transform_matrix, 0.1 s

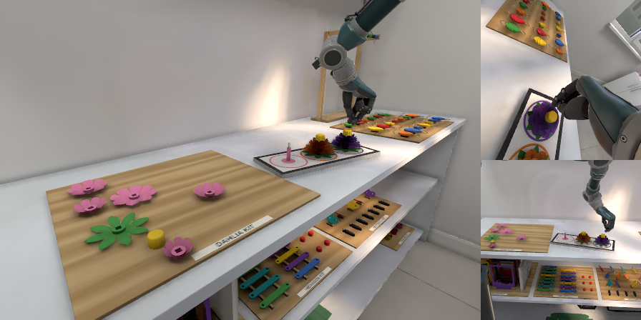R 257 -671 102, 0 0 -100, -62 -79 0, 0, tips 17 52 121, 26 48 124, 5 44 122, -10 40 63, -21 39 57. Base. Camera 100 158 261, 54 -77 -35, -82 -57 -2
matrix: 0.786 -0.619 0.005 0.257 -0.619 -0.786 -0.003 -0.671 0.006 0.000 -1.000 0.102; gripper: 0.000; thumb: 0.017 0.052 0.121; index: 0.026 0.048 0.124; middle: 0.005 0.044 0.122; ring: -0.010 0.040 0.063; little: -0.021 0.039 0.057
base: 0.000 0.000 0.000

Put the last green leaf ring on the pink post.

matrix: 0.786 -0.619 0.005 0.257 -0.619 -0.786 -0.003 -0.671 0.006 -0.001 -1.000 0.102; thumb: 0.017 0.051 0.121; index: 0.023 0.058 0.127; middle: 0.004 0.033 0.107; little: -0.021 0.039 0.056
